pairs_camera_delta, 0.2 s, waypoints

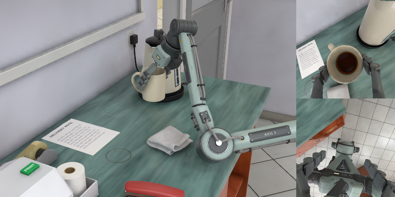R 612 -216 1188, 1 90 43, 95 -14 27, 116. L 13 -55 1215, -36 59 73, 74 -30 60, 77. Camera 614, -1 -90 -43

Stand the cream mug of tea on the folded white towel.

R: position x=+0 y=-20 z=-10 rotation rx=+0.0 ry=+0.0 rz=-0.1 | L: position x=+0 y=-22 z=-12 rotation rx=+0.1 ry=+0.0 rz=+0.1 grip=-15
